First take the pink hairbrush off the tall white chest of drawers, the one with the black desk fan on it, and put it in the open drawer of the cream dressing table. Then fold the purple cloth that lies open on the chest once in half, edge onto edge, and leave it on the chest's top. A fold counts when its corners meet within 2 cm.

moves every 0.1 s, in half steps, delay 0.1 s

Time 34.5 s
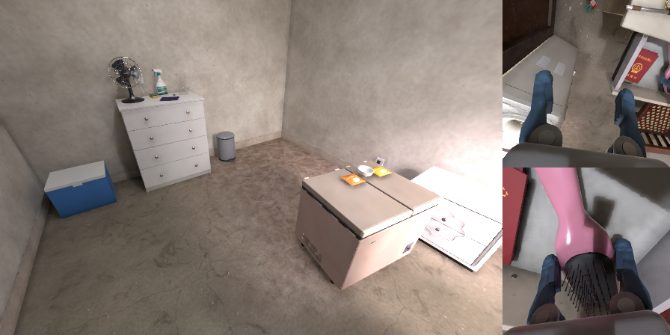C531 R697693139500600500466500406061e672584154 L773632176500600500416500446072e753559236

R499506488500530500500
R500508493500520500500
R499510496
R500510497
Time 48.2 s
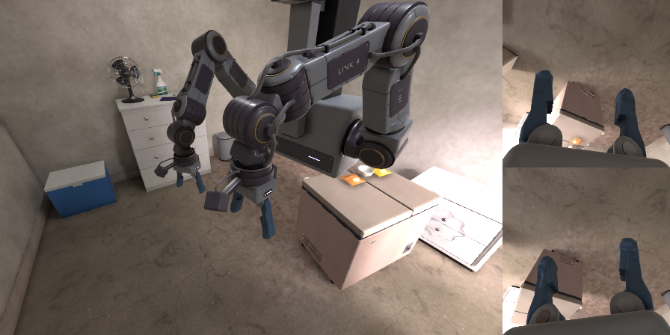C531 R446603393500600500409500541072e468505430 L493571323500600500435500576072e554498350

B505432417
B504430415
B504429413
B504430413
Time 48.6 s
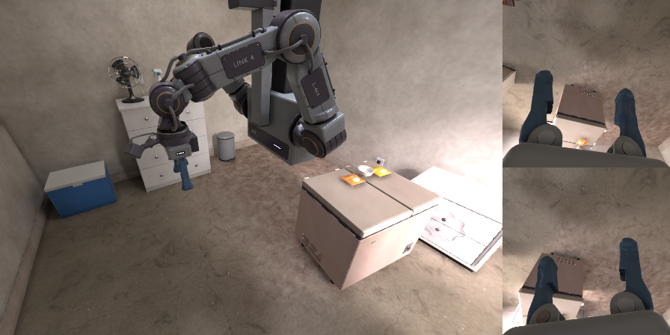C531 R424603439500600500421500562072e454505468 L453571359500600500454500589072e519498371

B505431415
B505432417
B505435420
B504439425
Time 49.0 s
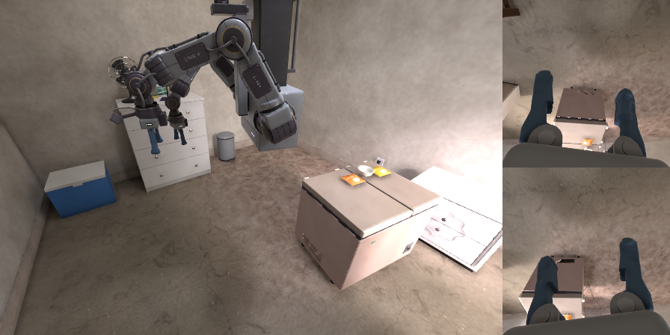C531 R413603489500600499438500579072e450505511 L422571405500600500477500597072e489498400

B504443430
B504448436
B504454443
B504461452
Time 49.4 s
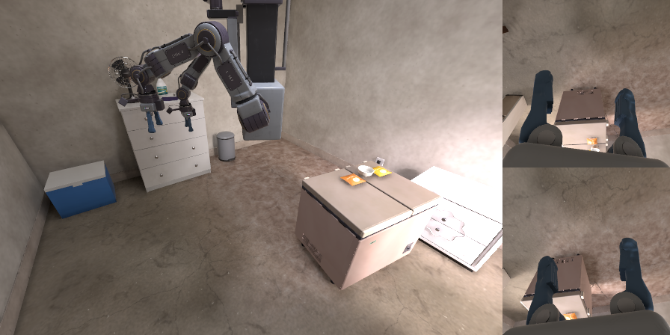C531 R414603531500600500455500589072e454505546 L406571446500600500497500600072e470498430

B504467460
B503475469
B502482478
B501490487
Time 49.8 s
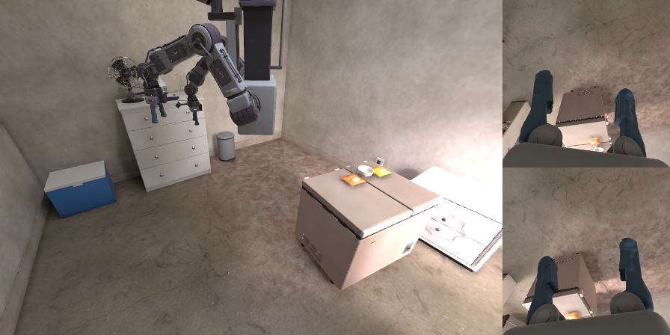C531 R418603553500600500465500594072e460505566 L401571470500600500508500600072e462498449

B502496494
B506498493
B513496485
B521492473
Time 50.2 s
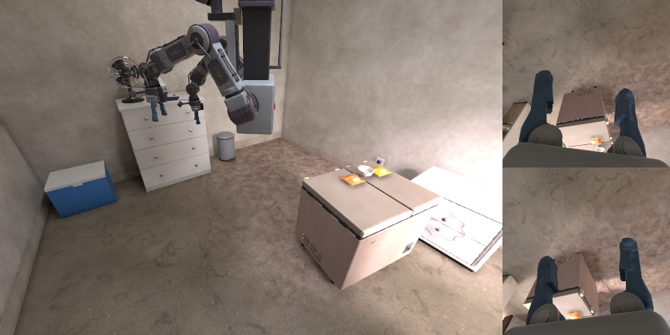C531 R418604557500600499467501594072e461505571 L399571474500600500510500599072e460498453

B528489463
B534486455
B540483448
B546481440
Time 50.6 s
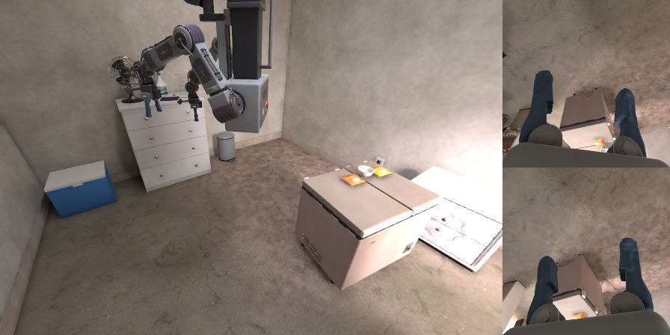C531 R413603572500600499478500598072e458505580 L386571492500600500521500598072e445498463

B551478433
B555476427
B559474423
B562473419
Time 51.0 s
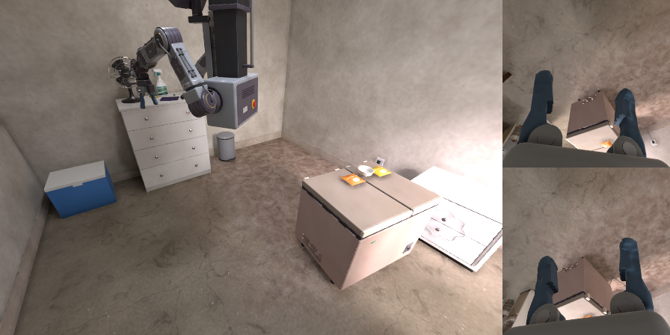C531 R409603601500600500497500600072e455505598 L366571528500600500540500592072e420498486

B564472416
B564471414
B565471413
B565471414
